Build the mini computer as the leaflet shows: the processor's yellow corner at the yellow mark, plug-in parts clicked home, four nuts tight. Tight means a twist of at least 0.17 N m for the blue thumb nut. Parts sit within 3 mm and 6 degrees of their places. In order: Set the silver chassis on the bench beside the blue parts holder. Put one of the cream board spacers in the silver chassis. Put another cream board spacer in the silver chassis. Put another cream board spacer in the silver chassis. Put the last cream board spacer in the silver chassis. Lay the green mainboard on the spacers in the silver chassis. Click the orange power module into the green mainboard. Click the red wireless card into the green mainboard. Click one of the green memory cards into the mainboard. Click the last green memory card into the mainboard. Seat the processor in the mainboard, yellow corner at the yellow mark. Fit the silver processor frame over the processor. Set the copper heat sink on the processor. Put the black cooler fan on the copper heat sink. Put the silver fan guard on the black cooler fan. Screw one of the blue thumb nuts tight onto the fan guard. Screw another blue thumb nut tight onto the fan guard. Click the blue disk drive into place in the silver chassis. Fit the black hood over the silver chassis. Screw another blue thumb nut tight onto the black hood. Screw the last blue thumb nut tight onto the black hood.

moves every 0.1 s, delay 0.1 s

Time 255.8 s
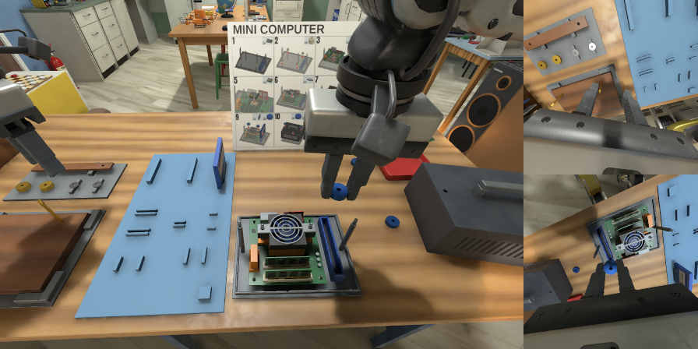C544 R519556302501600500400501502021e591510302 L412558318500600499587500452044e373511258 E494545

R476507499500461501500
R477508498500461500500
R477510499500461500500
R477510500500462500500
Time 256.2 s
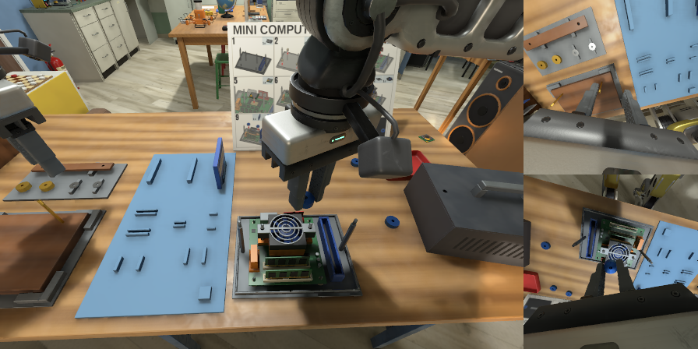C544 R509559302500600500415500447021e580513308 L412558318500600499587500452044e373511258 E494545

R478511500500463500500e478506509
R480513499501465501500
R483515499501471501500
R487516499500477500500
